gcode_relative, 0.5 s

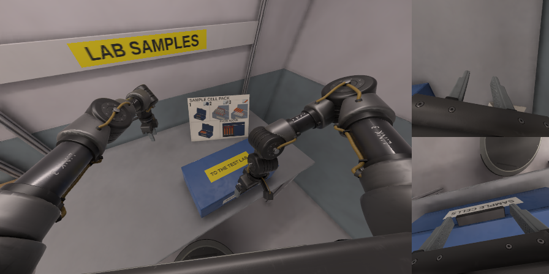R 360 -217 952, 0 0 -100, -38 93 0, 110. L 701 238 973, 0 0 -100, 100 -2 0, 42. Base. Head -6 47. Camera 130 -8 1547, 68 -7 -73, -10 -100 0

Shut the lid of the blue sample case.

T1 G91 G1 X-7.4 Y-3.2 Z53.7
